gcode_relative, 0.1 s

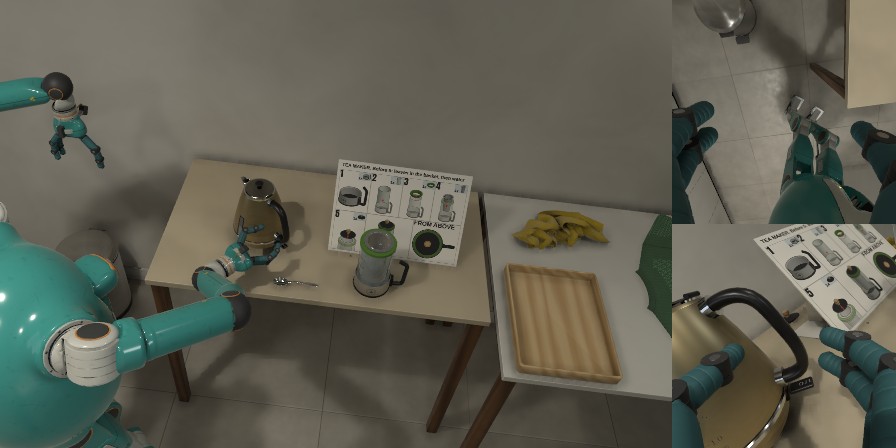R 645 -59 125, 100 -2 0, -2 -93 -37, 61, tips 0 -41 146, 12 36 147, -12 36 147. L 336 383 333, 0 0 -100, 45 -89 0, 111, tips 0 64 145, 12 -63 146, -12 -63 146. Base. Camera -155 -969 1469, 54 44 -72, 69 -72 7

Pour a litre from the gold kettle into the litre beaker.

T1 G91 G1 X0.0 Y0.0 Z0.0 A0.0 B0.0 C0.0 S52.6
T1 M100 (thumb) 0.0 10.5 -1.0
T1 M100 (index) 0.0 -5.9 -1.0
T1 M100 (middle) 0.0 -5.1 -1.0
T2 G91 G1 X0.0 Y0.0 Z0.0 A0.0 B0.0 C0.0 S111.0
